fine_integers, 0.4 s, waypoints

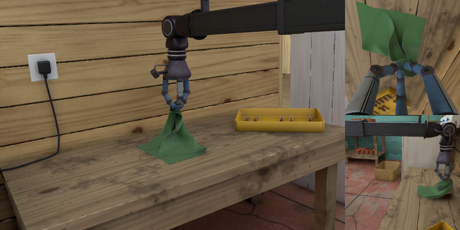R 702 768 550, 6 7 -100, 91 40 8, 2, tips 0 -9 144, 8 8 146, -8 -1 145. Camera -368 528 762, 95 23 -22, 22 -97 -6
70190,76786,55000,17050,26210,1423,209,0,-871,14447,767,751,14619,-762,-90,14477

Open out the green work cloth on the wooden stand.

70189,76782,54383,17060,26219,1235,0,0,-100,14098,-550,-261,13739,478,-327,13784
